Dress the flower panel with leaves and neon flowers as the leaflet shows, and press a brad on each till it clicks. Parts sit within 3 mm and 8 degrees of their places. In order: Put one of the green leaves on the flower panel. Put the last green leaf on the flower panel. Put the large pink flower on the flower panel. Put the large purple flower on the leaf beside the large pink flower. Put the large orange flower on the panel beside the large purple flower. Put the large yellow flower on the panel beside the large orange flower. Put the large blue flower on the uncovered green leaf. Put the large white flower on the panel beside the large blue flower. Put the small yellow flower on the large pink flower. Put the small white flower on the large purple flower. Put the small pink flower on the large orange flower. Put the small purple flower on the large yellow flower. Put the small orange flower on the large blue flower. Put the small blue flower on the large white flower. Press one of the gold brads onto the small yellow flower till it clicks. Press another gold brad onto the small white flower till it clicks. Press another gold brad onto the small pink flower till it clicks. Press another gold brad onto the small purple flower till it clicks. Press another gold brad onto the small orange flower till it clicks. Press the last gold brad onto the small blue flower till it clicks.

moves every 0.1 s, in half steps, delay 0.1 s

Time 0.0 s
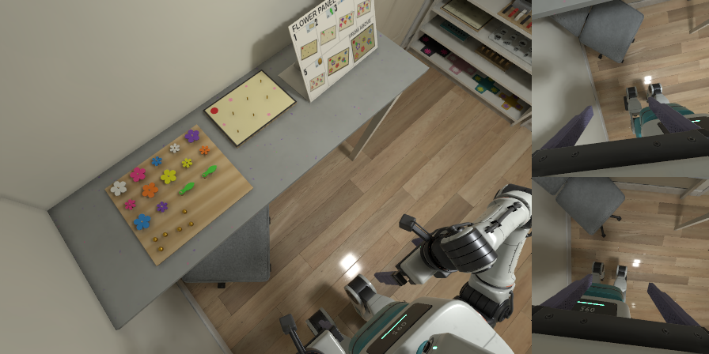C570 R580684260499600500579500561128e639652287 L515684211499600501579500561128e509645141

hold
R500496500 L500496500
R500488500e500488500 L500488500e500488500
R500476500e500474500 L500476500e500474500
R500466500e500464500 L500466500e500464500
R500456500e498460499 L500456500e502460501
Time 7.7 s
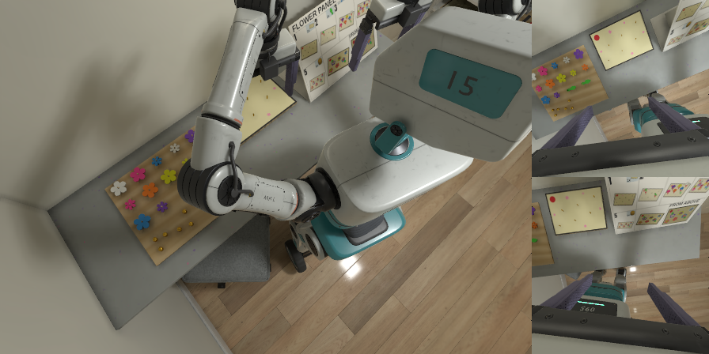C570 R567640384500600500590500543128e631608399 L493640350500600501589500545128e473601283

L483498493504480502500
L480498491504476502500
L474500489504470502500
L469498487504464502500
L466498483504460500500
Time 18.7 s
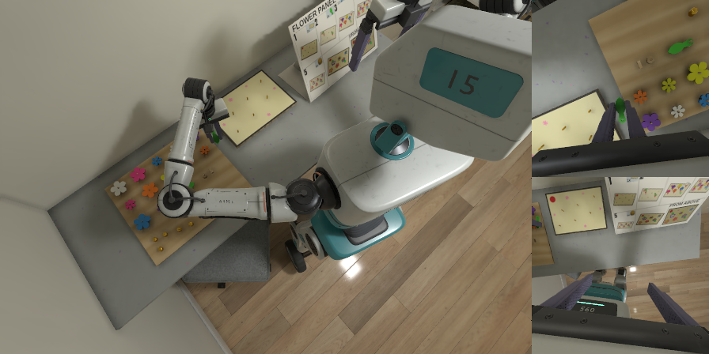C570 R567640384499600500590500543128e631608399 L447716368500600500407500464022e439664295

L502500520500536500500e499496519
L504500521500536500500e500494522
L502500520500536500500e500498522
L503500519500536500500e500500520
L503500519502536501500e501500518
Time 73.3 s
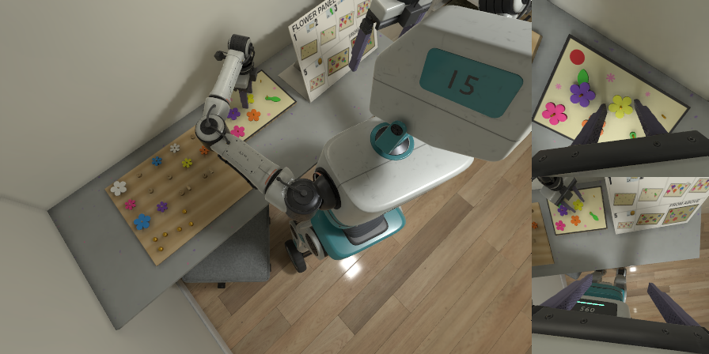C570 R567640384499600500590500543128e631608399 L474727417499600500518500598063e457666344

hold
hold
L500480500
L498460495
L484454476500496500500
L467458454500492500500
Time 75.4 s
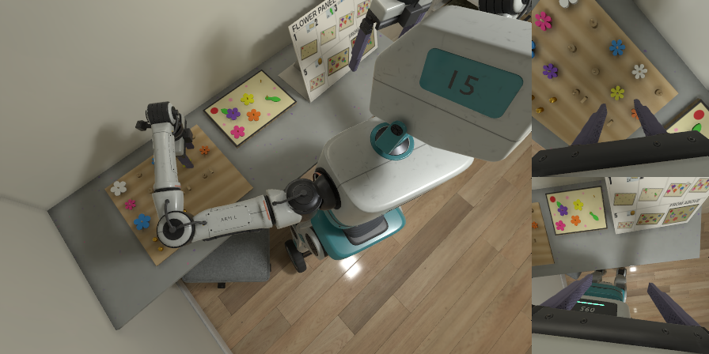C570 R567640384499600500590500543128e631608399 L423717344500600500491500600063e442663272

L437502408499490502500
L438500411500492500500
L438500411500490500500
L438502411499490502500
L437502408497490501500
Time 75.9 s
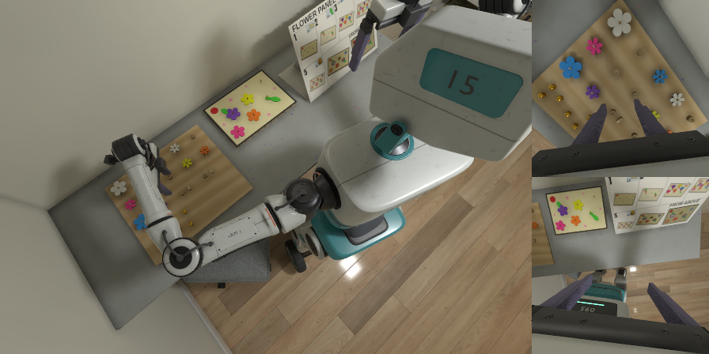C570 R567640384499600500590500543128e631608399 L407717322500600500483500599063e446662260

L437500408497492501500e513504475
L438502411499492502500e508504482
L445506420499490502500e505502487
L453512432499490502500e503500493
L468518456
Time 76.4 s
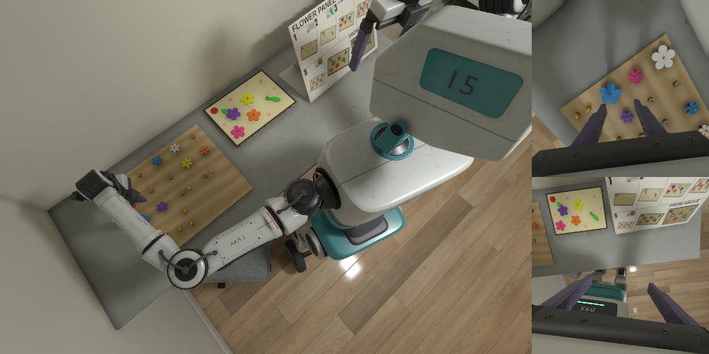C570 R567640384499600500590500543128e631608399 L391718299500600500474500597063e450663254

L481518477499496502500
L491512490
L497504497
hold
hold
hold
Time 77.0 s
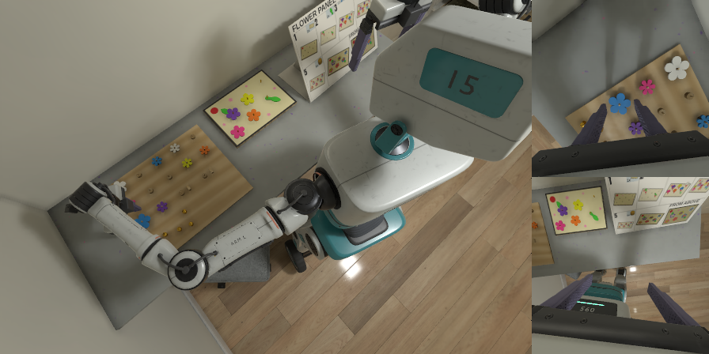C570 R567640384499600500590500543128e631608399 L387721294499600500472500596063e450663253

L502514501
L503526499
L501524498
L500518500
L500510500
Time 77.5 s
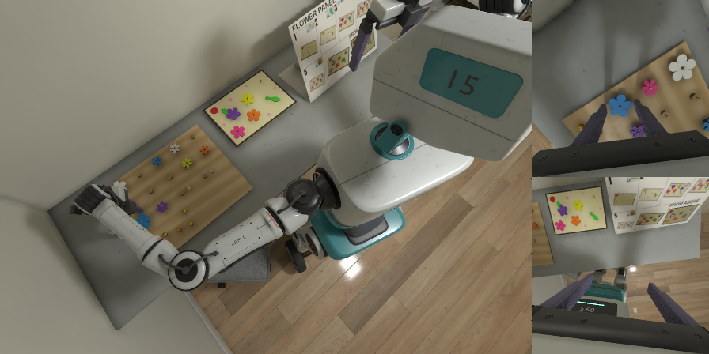C570 R567640384499600500590500543128e631608399 L388725294499600500472500596063e451663253

L502504501
hold
hold
L498500499500498500481
hold
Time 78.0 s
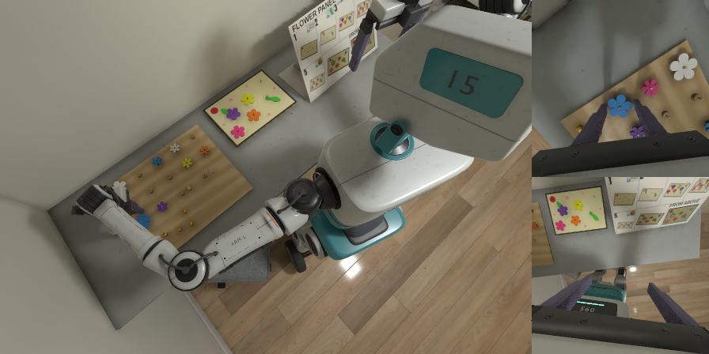C570 R567640384499600500590500543128e631608399 L388726294499600500471500596063e451663252

L500500500
hold
hold
hold
L500482500
L503462503501502498500
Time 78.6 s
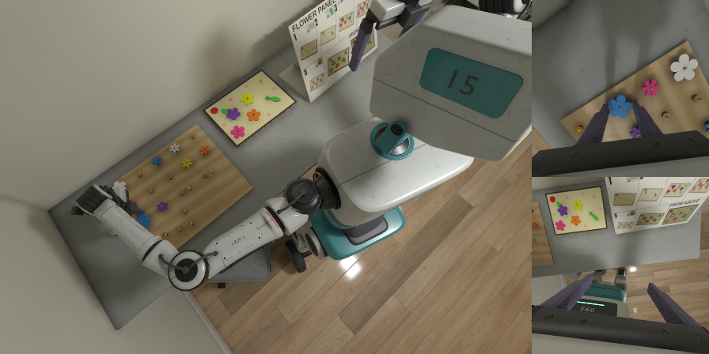C570 R567640384499600500590500543128e631608399 L388726294499600500471500596053e451663252

L523458518500506500500
L546466535498510499500
L569478548498510499500
L585490555501510498500e510504482
L592498554501512498500e511506483
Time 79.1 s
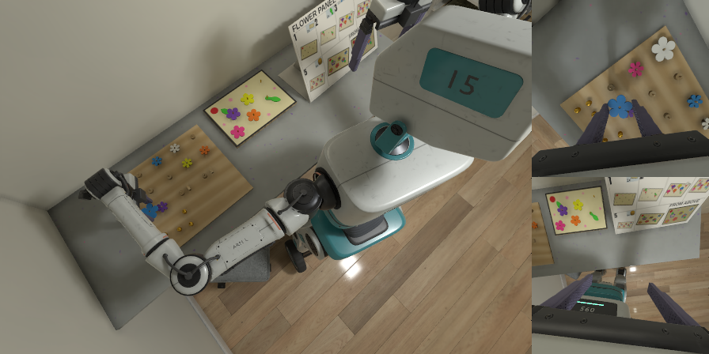C570 R567640384500600500590500543128e631608399 L402717303498600499479501598053e453662250

L593500552501512498500e506504490
L595502553502510496500e505502493
L595502553502510496500e500502500
L594502555501512498500
L593500557501512498500
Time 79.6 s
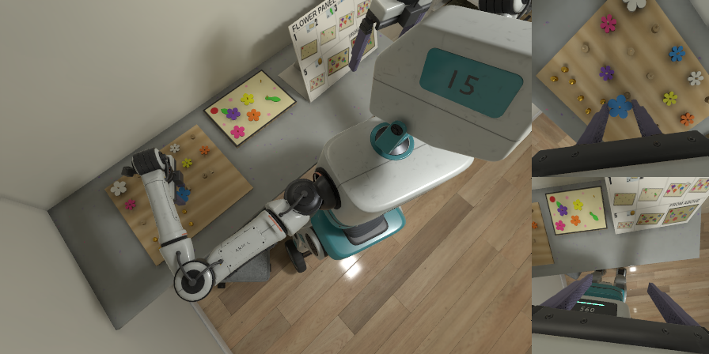C570 R567640384500600500590500543128e631608399 L427717318498600499489500599053e454663248

L592502560501512498500
L590502564502512496500
L586502569502512496500
L583500572501510498500
L578500578501510498500
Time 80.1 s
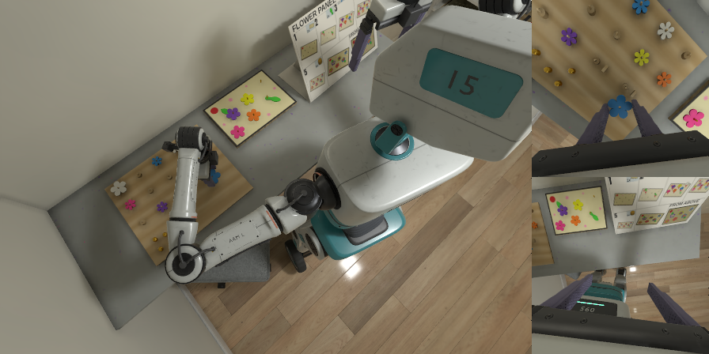C570 R567640384500600500590500543128e631608399 L451717335499600500500500600053e446663261

L572500582501512498500
L566500584501512498500e468498606
Re503496503 L562500589501512498500e478494610
L556500593502512501500e488494612
L549498594502510501500
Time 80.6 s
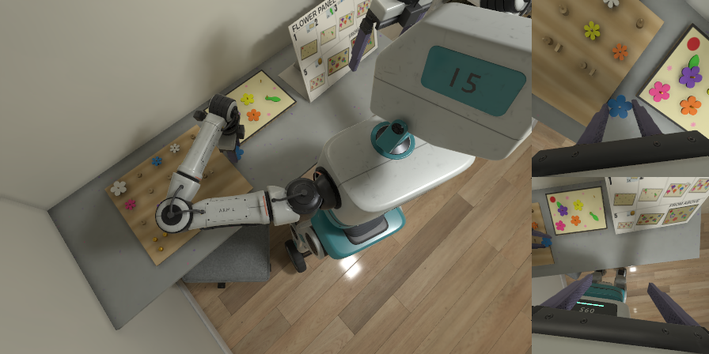C570 R567640384499600500590500543128e631607400 L467718356499600499510501599053e439663284

L542498596503510499500
L539498599503512499500
L536500600502512501500
L535500602502512501500
L535502603503512499500
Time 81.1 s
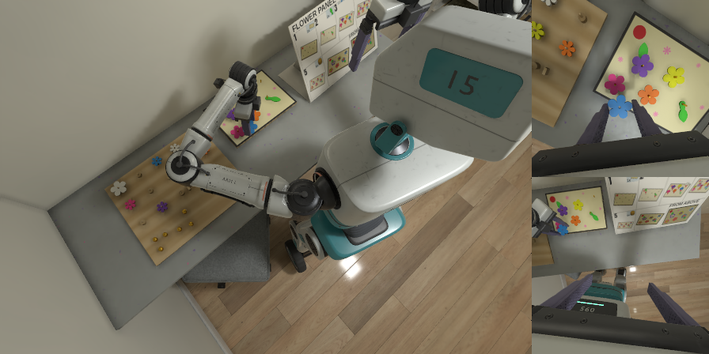C570 R567640384500600500590500543128e631608399 L479717383499600499520501598053e442662315

L535502603503510499500
L535502602502510501500
L537502598502512501500
L536504589502512501500
L532506574504510502500
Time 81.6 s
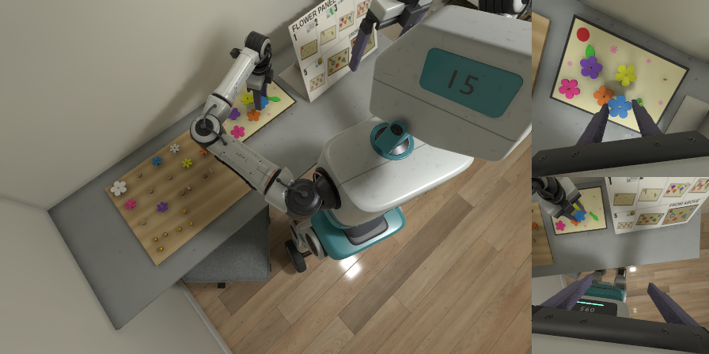C570 R567640384500600500590500543128e631608399 L489718410500600498531502595053e455661341

L522512551504508502500
L512516529503506499500
L503516512
L500510504
hold
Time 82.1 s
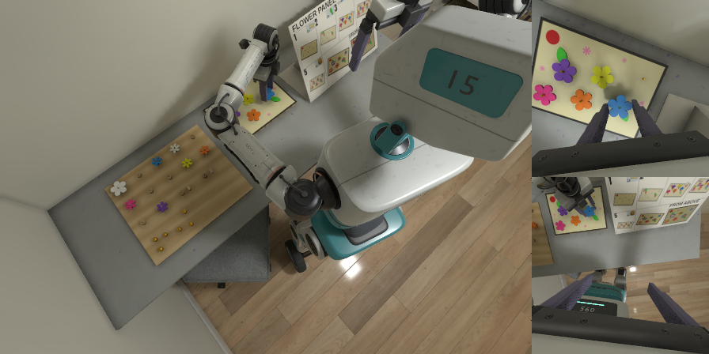C570 R567640384500600500590500543128e631608399 L494721419500600500536500593053e463662351

hold
hold
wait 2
L498504499
L498506499
L500506500
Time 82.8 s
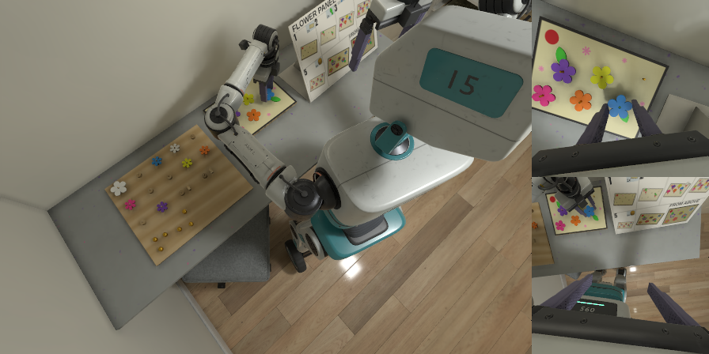C570 R567640384499600500590500543128e631608399 L494722419500600500536500593053e463663351

L500506500
L500508500
L500508500
L500508500
L500508500
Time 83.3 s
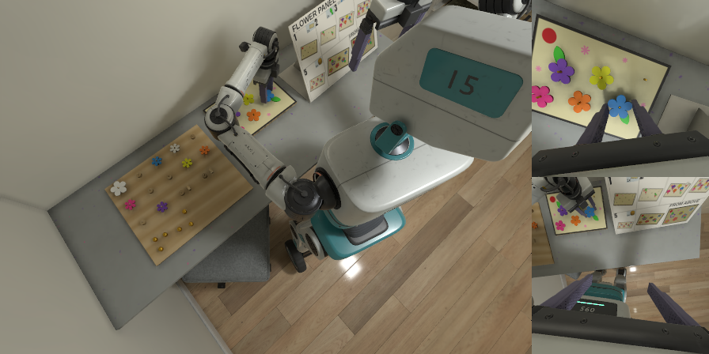C570 R567640384499600500590500543128e631608399 L494724419500600500536500593053e463664351

hold
hold
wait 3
L500506500
L500512500500500500514
L500510500500500500510
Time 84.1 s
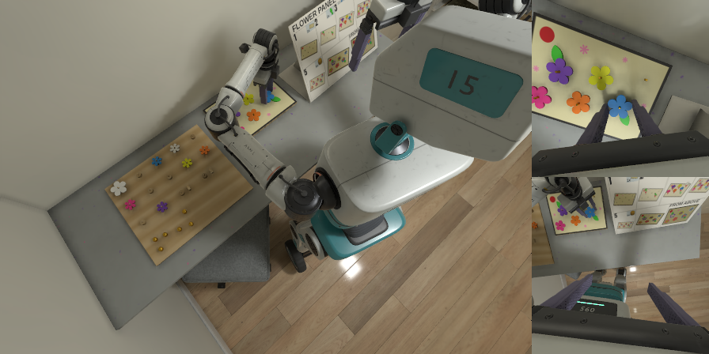C570 R567640384499600500590500543128e631608399 L494725419500600500536500593053e463664351

hold
hold
hold
hold
hold
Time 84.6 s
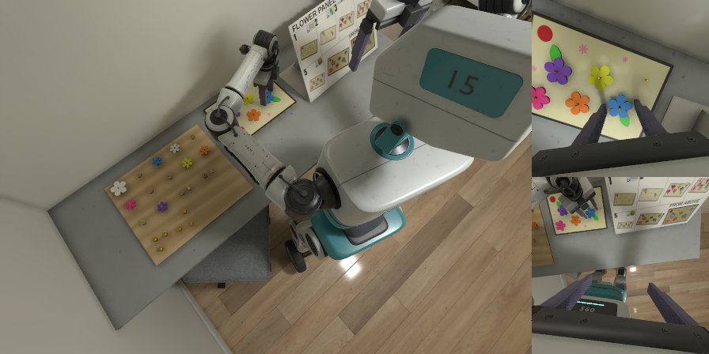C570 R567640384499600500590500543128e631608399 L494726419500600500536500593063e463665351

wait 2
L500480500
L497462497499500502463
L483454478
L468458456500498500500
L450472433501496498500
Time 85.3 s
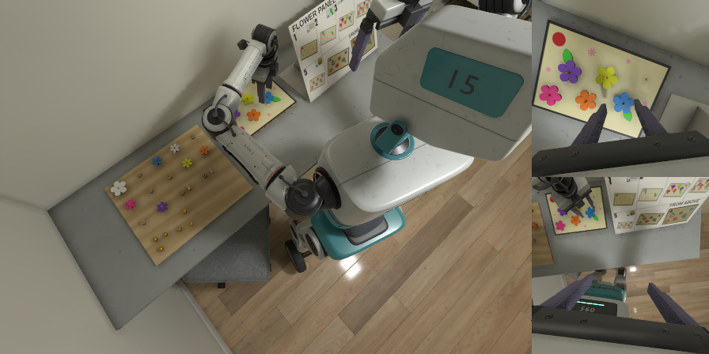C570 R567640384499600500590500543128e631608399 L490717415499600500535500594055e459661347

L439488418498496499500
L435496412498496499500
L435498412498496499500e449500409
L435500412498496499500e455498405
L435500412498496499500
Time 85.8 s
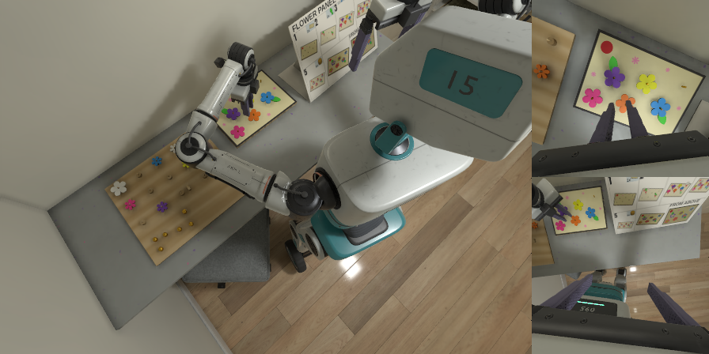C570 R567640384499600500590500543128e631608400 L473715392499600501531499595026e444661323

L435502412497496501500
L435502412497496501500
L435500412498496499500
L433500411498496499500
L433500411498496499500
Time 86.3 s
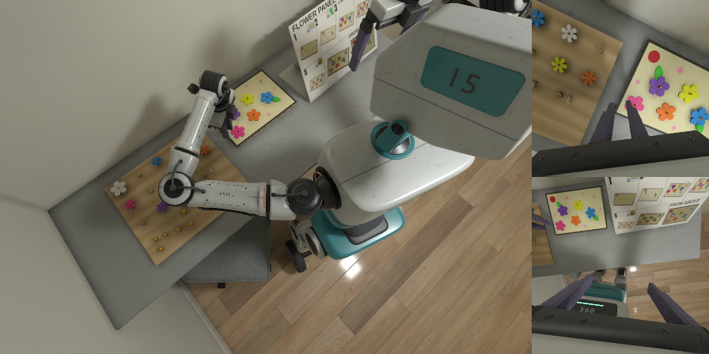C570 R567640384499600500590500543128e631607400 L455716368499600501528500596026e439662295

L435500412498496499500
L435500412497496501500
L436500415497496501500
L436500415500494500500
L435502412
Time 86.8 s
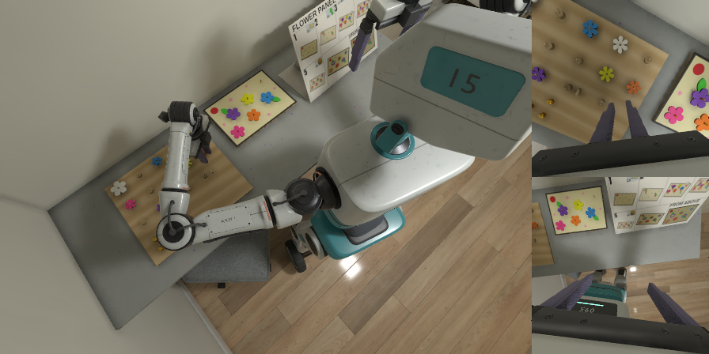C570 R567640384499600500590500543128e631607400 L439716346499600500524500597026e441662275

L435500412497496501500e527504431
L436500415497496501500e525504441
L441504423499496502500e524504449
L450510433499496502500e522502459
L467518456
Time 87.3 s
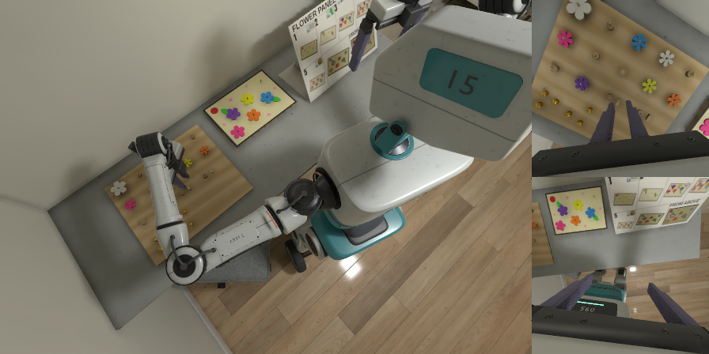C570 R567640384499600500590500543128e631608399 L422716324499600501521500598026e449663256

L480520476498498499500
L491514490
hold
hold
hold
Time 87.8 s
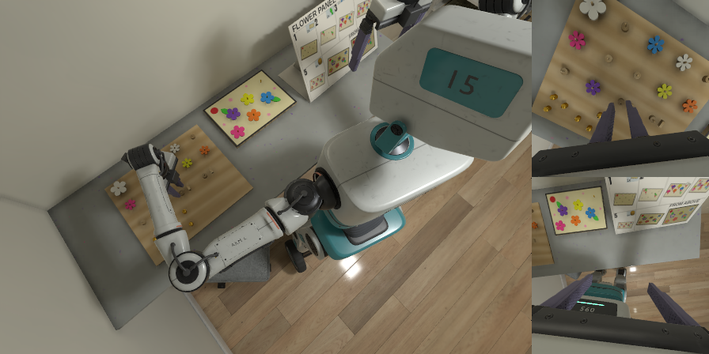C570 R567640384499600500590500543128e631608399 L418720319500600500520500598026e451663252

hold
L499510502
L501518503
L501522503
L500522500
L500518500
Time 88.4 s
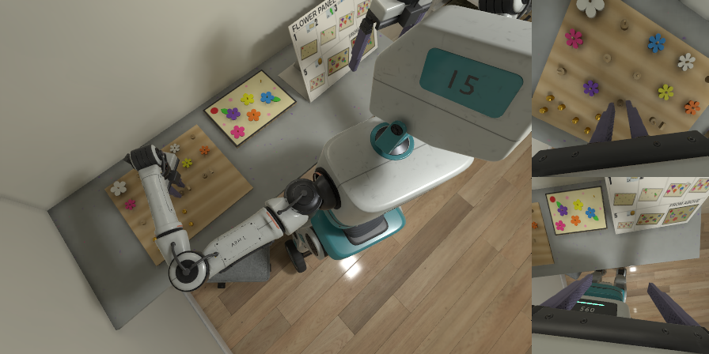C570 R567640384499600500590500543128e631608399 L418723319500600499520501598026e451663252

L500512500
L500506500
hold
hold
L500500500500500500474
hold
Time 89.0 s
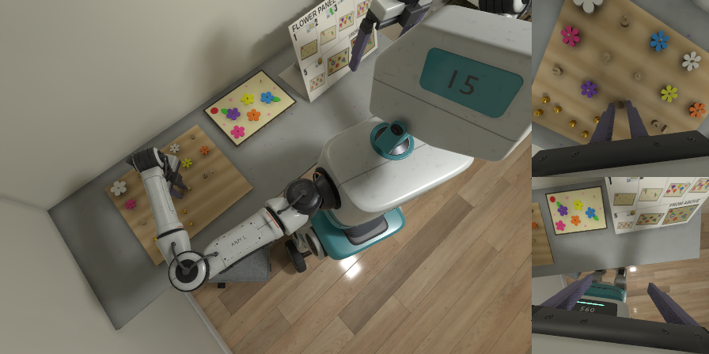C570 R567640384499600500590500543128e631608399 L418726319500600500520500598026e451663252

hold
hold
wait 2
L503500499
L512500498
L520500498
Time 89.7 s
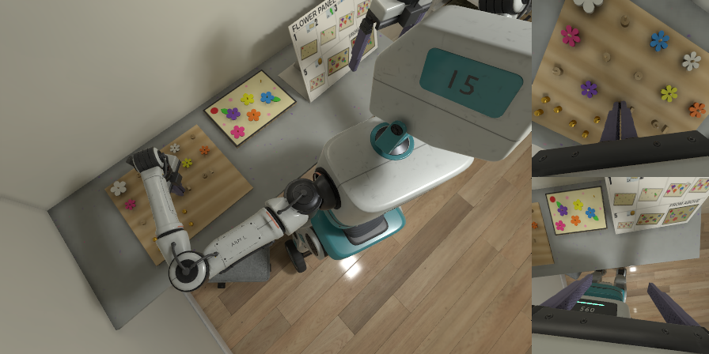C570 R567640384499600500590500543128e631608399 L418726319499600500519500598004e451663252

L526500496500500500500
L526502494
L528502495
L526502496
L521502496
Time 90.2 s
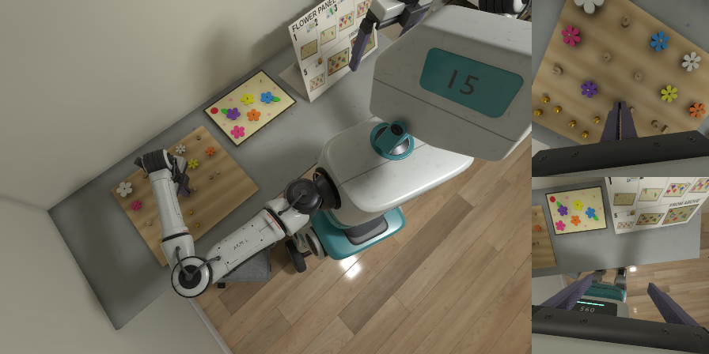C570 R567640384499600500590500543128e631608399 L425726318499600500519500598004e454662248

L514502497
hold
L503502499501500498522
hold
hold
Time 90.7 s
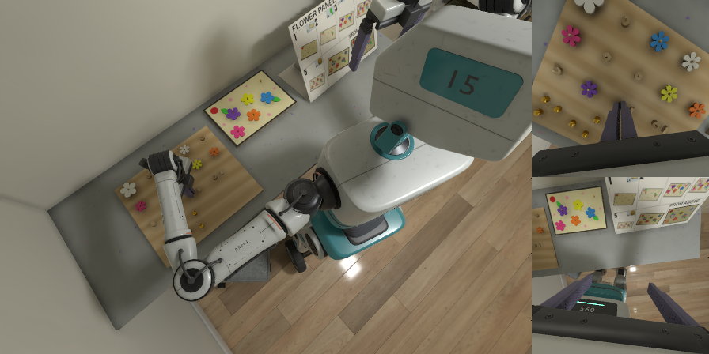C570 R567640384499600500590500543128e631608399 L427726318499600500519500598004e454662247

hold
hold
hold
L499492502
L499478502
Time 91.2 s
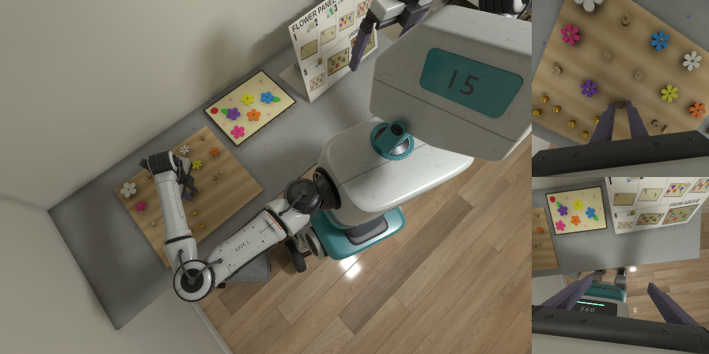C570 R567640384499600500590500543128e631608399 L428725318500600500519500598026e454662247

L498470499
L498472499
L500482500
hold
hold
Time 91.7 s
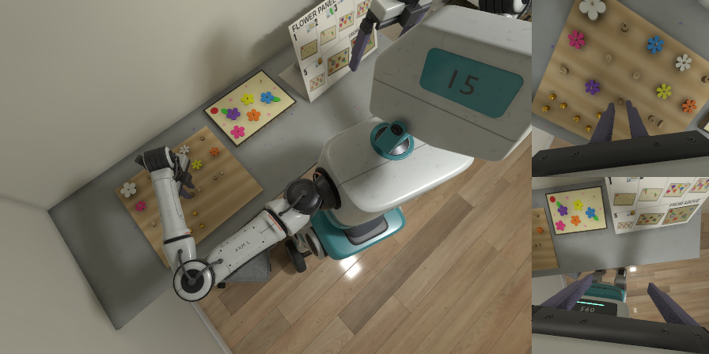C570 R567640384499600500590500543128e631608399 L428720318499600500519500598026e454662248

hold
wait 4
L480498502499498502537
L457498504499496502500
L432498506500494500500
L413496507500494500500
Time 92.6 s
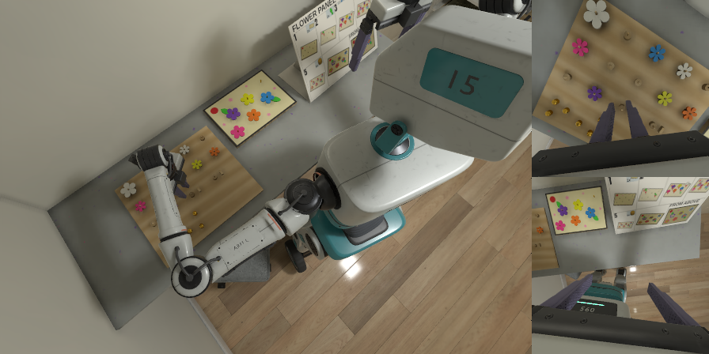C570 R567640384499600500590500543128e631608399 L421719318499600500517500599026e453662250

L406494508500492500500
L404494507500492500500
L402496506499492502500
L401498508498494504500
L402498506500494504500
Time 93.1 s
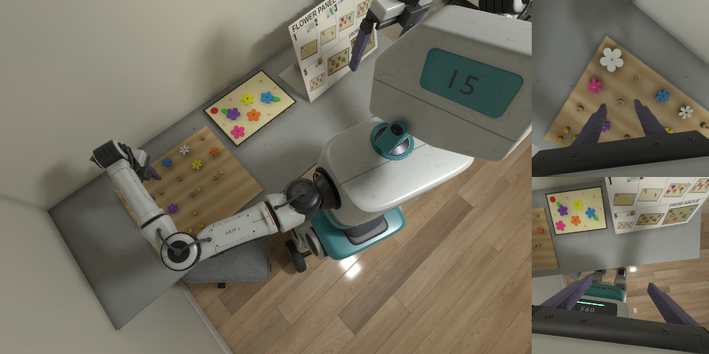C570 R567640384499600500590500543128e631608399 L396718320500600500510500599063e445663263

Re500500500 L404496507501492503500e477494579
L413500505499492502500
L426504506498494504500
L449516502498494504500
L470518500
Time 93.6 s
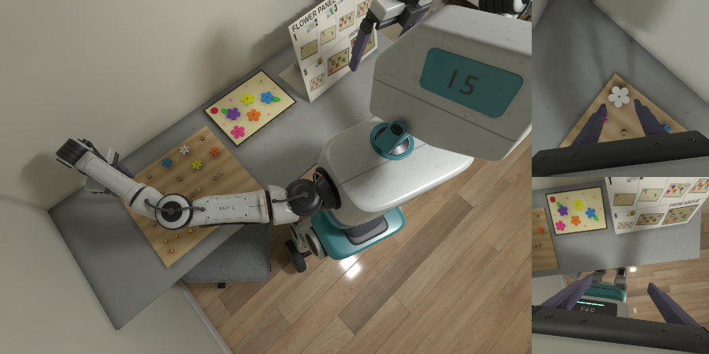C570 R567640384499600500590500543128e631608399 L373720322501600500503500600063e439662290

hold
L494502500
L497500501
hold
hold
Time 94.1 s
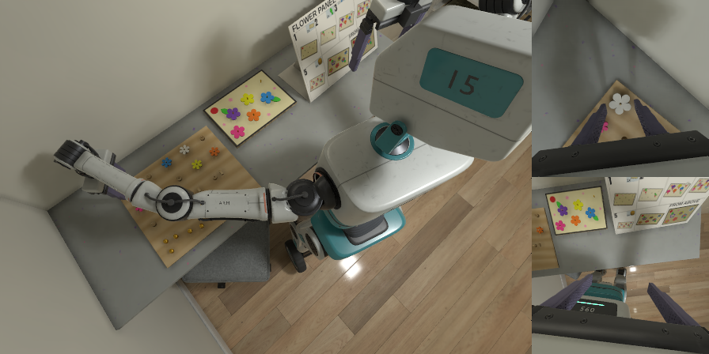C570 R567640384499600500590500543128e631608399 L371721322499600500503500600063e439662292

hold
L501514498
L501526498
L500524500
L498516499
L500510500
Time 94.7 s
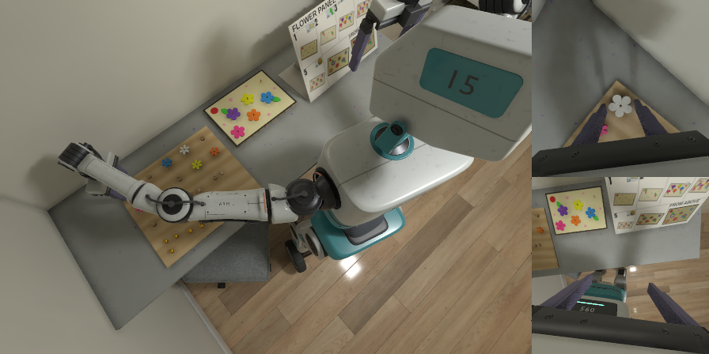C570 R567640384499600500590500543128e631608399 L371725322499600500503500600063e439663291

hold
L500502500
hold
L500500500500498500480
hold
hold
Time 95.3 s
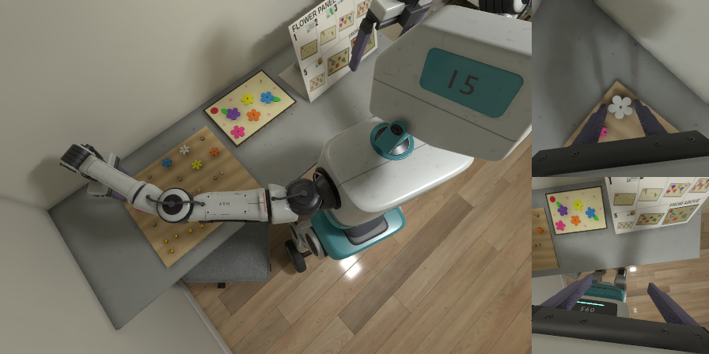C570 R567640384499600500590500543128e631608399 L371726322499600500502500600063e439664290

hold
hold
hold
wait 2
L500482500
L503464503500502500500
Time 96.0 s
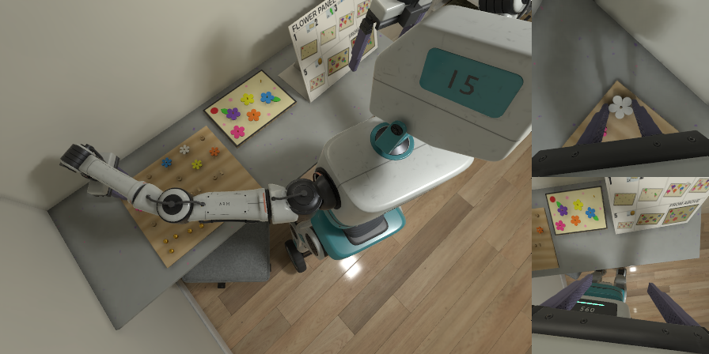C570 R567640384500600500590500543128e631608399 L371725322499600500502500600053e439663291

L521460522500504500500
L544470545500508500500
L562484563500510500500
L575494575501510498500
L580498579501510498500
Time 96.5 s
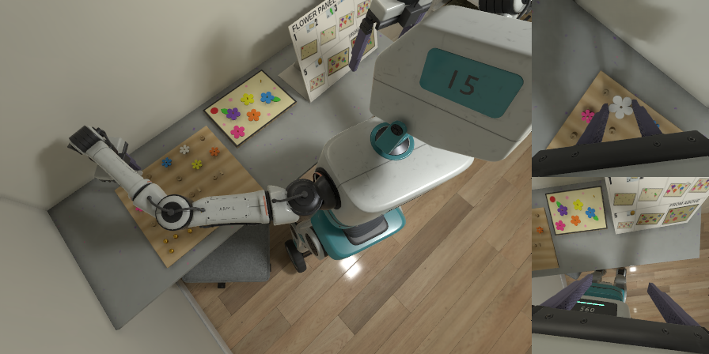C570 R567640384500600500590500543128e631608399 L383718335498600500509501600053e439663285

L580500579501510498500
L580502579501510498500
L580502579501510498500
L580502579501510498500
L580502579501510498500
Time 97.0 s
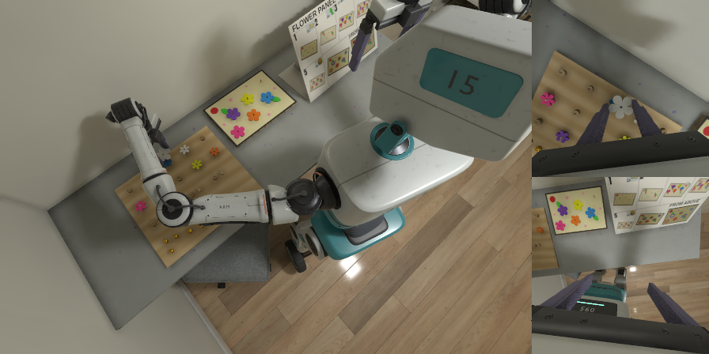C570 R567640384500600500590500543128e631608399 L405718356498600500519501598053e439664290

L579500581501510498500
L577498580501510498500e499496554
L577498580501510498500e502496557
L577500580501510498500e505498561
L578500578500510500500e509500567
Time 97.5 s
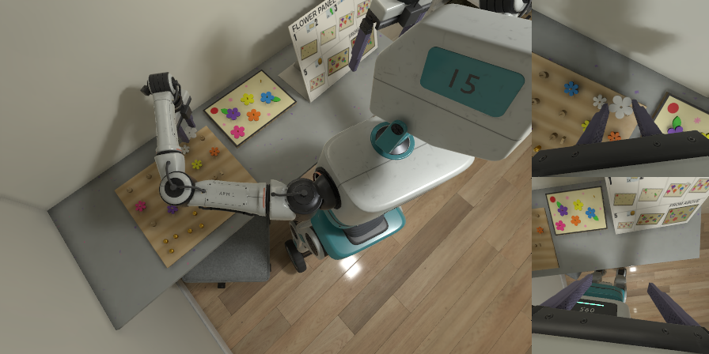C570 R567640384499600500590500543128e631607400 L424718376499600500527500596053e439663301

L577500580500510500500e513500568
L577500580500510500500e517500572
L577502580500510500500e523500575
L578502578502508501500e530496573
L576500577503508499500
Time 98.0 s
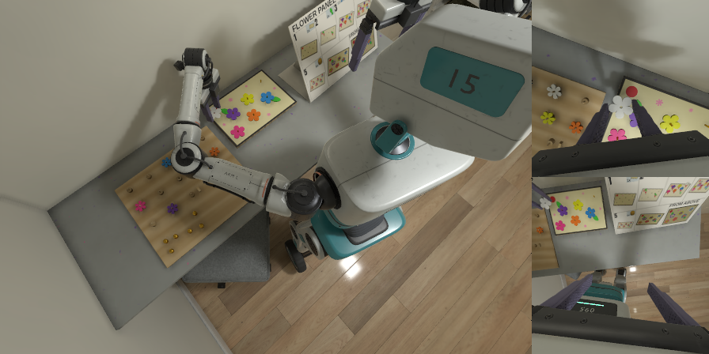C570 R567640384500600500590500543128e631607400 L446718397499600499536501593053e444663321

L575498579503510499500
L575498579500510500500
L577498580500510500500
L577500580502510501500
L577500580502510501500
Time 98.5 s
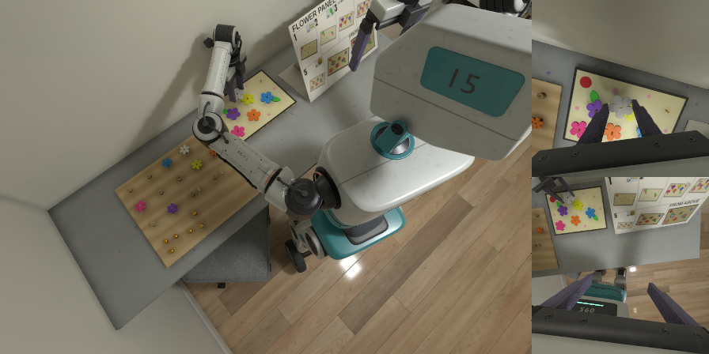C570 R567640384500600500590500543128e631607400 L467718419500600499544501590053e456662343

L576502577502510501500
L569504568502510501500
L557508556502510501500
L539512540502508501500
L522516525
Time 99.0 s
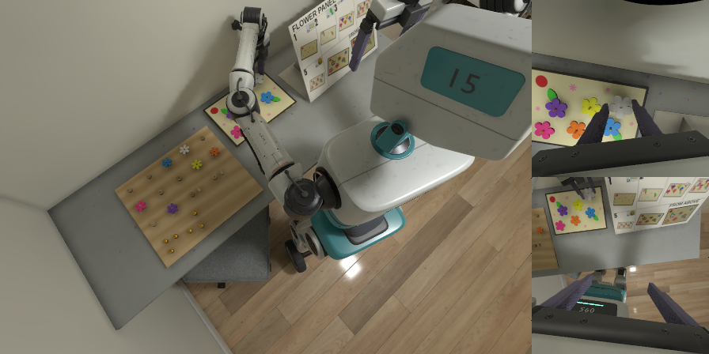C570 R567640384500600500590500543128e631607400 L485719437499600499552501585053e478660362

L508514512
L503510503
L502506501
hold
hold
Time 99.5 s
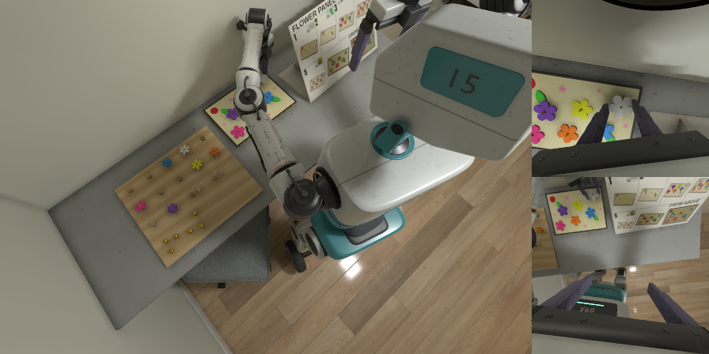C570 R567640384499600500590500543128e631607400 L487722439499600500553501585053e483661364

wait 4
L501502498
L501504498
L499506497
L498508499
L500508500
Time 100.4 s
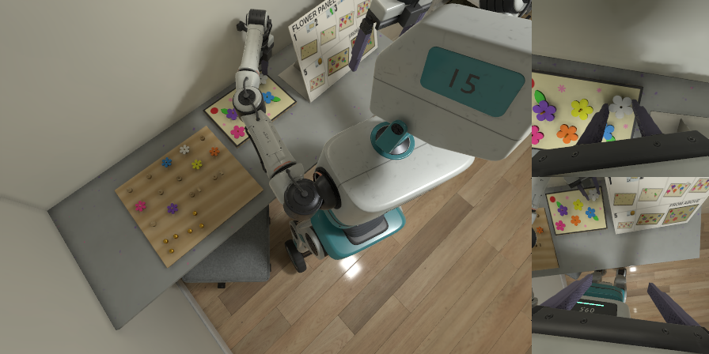C570 R567640384499600500590500543128e631607400 L487723439499600500553501585053e482662364

L500508500
L500508500
L500508500
hold
L500502500
